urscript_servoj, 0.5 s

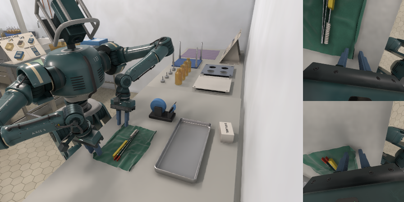R joints 70 60 -73 123 91 -85 -44, 362 -184 900, -7 24 -97, -97 -26 0, 30. L joints 105 26 -111 130 -95 58 29, 309 17 899, 7 -24 -97, -96 -27 0, 30. Torso joints 355. Base. Camera 933 -485 1440, -57 67 -48, 77 63 -5
servoj([1.2189, 1.0414, -1.2674, 2.1461, 1.5954, -1.4820, -0.7643]) # right
rq_move(184) # right
servoj([1.8385, 0.4543, -1.9325, 2.2623, -1.6640, 1.0144, 0.5133]) # left
rq_move(185) # left
set_torso([0.355])
set_base([0.000, 0.000, 0.0000])

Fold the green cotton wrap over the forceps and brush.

servoj([1.2123, 1.0413, -1.2710, 2.1441, 1.5886, -1.4761, -0.7677]) # right
rq_move(190) # right
servoj([1.8322, 0.4523, -1.9379, 2.2643, -1.6766, 1.0116, 0.5206]) # left
rq_move(194) # left
